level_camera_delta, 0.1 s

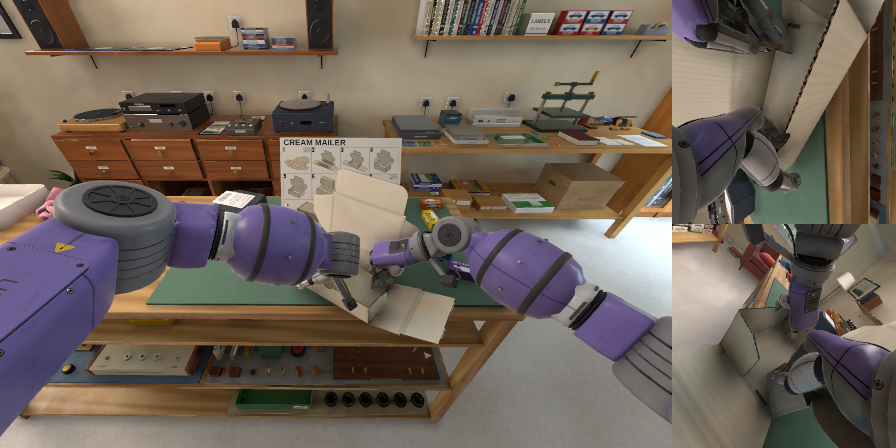R 108 486 410, -5 98 21, -96 -11 25, 0, tips 28 51 121, 17 53 124, 6 45 62, -10 44 56. L -67 491 408, -69 71 14, -51 -35 -79, 37, tips 17 -17 124, 15 -95 125, 6 -43 74, -10 -40 66. Base. Head 0 38. Camera 1371, 0 61 79, 100 0 0

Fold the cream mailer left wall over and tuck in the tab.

R499509499499500500500t493531480i509463475m500500500r500500500 L492505501499498502480t501490500i500509501m500500500r500500500 B500500500 E499500
